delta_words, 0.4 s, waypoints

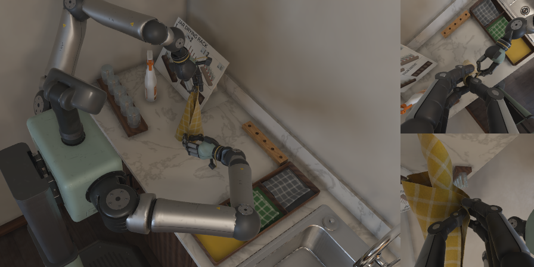R 40 1211 982, -75 31 59, -62 -1 -79, 0, tips 0 -8 146, 23 -1 145, 0 8 149, -23 -1 145. L 54 976 1034, 35 93 5, -12 10 -99, 0, tips 0 3 145, 23 4 145, 0 -12 150, -23 1 145. Base. Camera 2320, 6 76 64, 100 -8 0

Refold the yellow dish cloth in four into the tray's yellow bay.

R right 15 up 11 near 10 tipnear 3 cw 2 tipright 4 open 1t500508496i500500500m500490496r500500500 L left 1 up 4 away 12 tipnear 6 ccw 16t500493497i500500500m500513496r500500500 B500500500
